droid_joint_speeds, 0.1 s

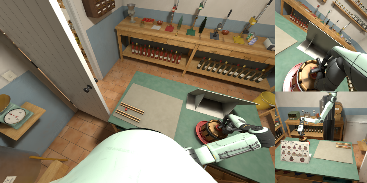R joints 74 30 82 28 -86 -45, 363 -576 215, 1 0 -100, 91 -41 1, 18, tips 23 31 129, 23 82 131, 8 54 76, -13 51 68. Torso joints 843. Base. Camera 104 1 944, 59 2 -80, 3 -100 0

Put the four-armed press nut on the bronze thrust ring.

[0.01, -0.02, 0.05, 0.00, -0.03, 0.01, 0.77, -0.010, -0.036, 0.008, -0.011, 0.047, -0.009, 0.000, -0.005, 0.057, 0.000, -0.016, 0.057, 0.000, 0.000, 0.000, 0.00]
